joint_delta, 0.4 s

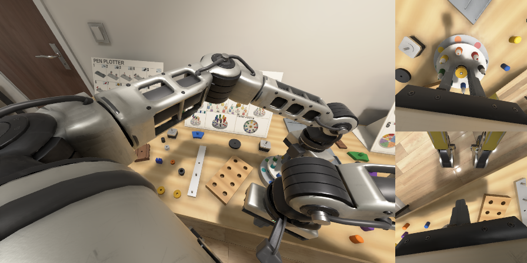R joints 97 15 -107 128 -94 74 -82, 255 -16 885, 0 0 -100, -24 97 0, 0. L joints 91 0 -107 66 -82 75 28, 486 -39 863, 0 0 -100, -60 -80 0, 33. Torso joints 392. Base. Head 40 45. Camera 102 52 1267, 54 45 -71, 64 -77 0

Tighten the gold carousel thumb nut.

R497499497499495498501501 L513494472500525480994500 T503 B500500500
